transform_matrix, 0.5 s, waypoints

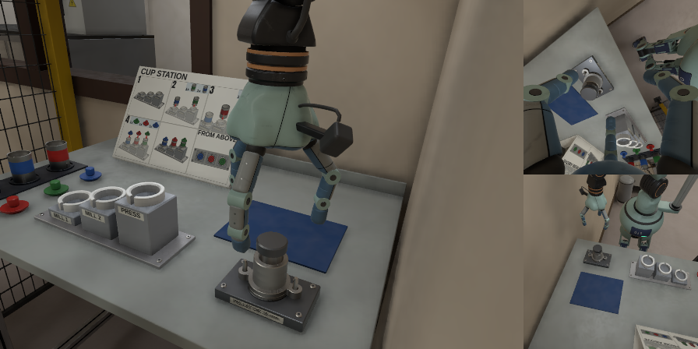R 275 -279 1059, 0 0 -100, -43 90 0, 103, tips 0 -60 147, 52 30 147, -51 29 146. Camera -54 -390 1259, 86 32 -40, 36 -93 5
matrix: -0.902 -0.433 0.002 0.275 -0.433 0.902 -0.001 -0.279 -0.002 -0.002 -1.000 1.059; gripper: 0.103; thumb: 0.000 -0.060 0.147; index: 0.052 0.030 0.147; middle: -0.051 0.029 0.146

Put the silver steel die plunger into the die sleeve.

matrix: -0.901 -0.433 -0.002 0.264 -0.433 0.901 -0.002 -0.281 0.003 -0.001 -1.000 1.062; thumb: 0.000 -0.059 0.147; middle: -0.051 0.030 0.146
